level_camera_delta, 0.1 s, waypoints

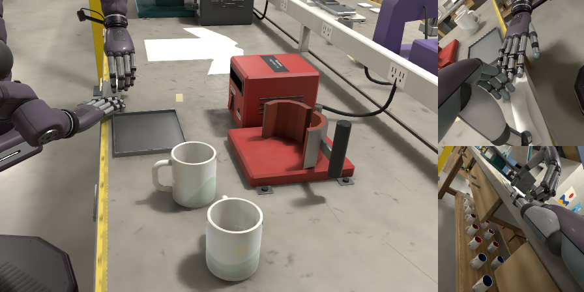R -306 554 967, 17 88 43, 26 -47 85, 32, tips 61 118 83, 27 159 110, 4 170 116, -18 162 111, -41 136 96. L -285 459 1138, -6 100 -1, -31 0 95, 67, tips 15 1 140, 21 -85 141, 4 -76 141, -12 -86 136, -28 -90 121. Camera 1366, 1 50 87, 100 -3 0

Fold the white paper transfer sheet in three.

R499505499497500501485i500491509m501497502r500500500l500500501 L499500499500500500501t500499500i500501500m500493499r500501500l500502500
